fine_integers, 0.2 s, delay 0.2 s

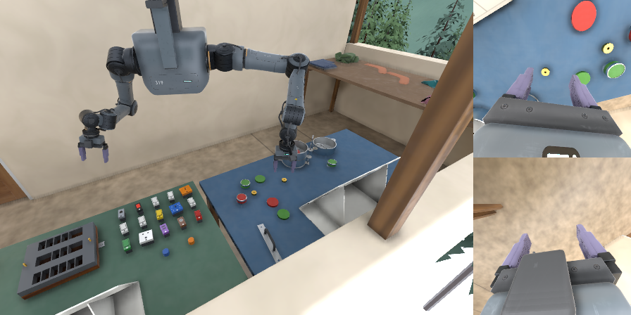R 249 -427 150, 17 -18 -97, -1 -98 18, 94. L 369 497 113, 0 0 -100, -14 -99 0, 72. Base. Camera 1213 240 835, -80 3 -60, 6 100 -3
24881,-42696,14992,29512,37,2556,9400,36932,49742,11292,-31326,2191,-22,7174,0,0,0

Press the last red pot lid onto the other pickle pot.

24886,-42683,14981,29522,38,2566,9400,44817,45029,8315,-31399,1129,-164,7174,13,2,1
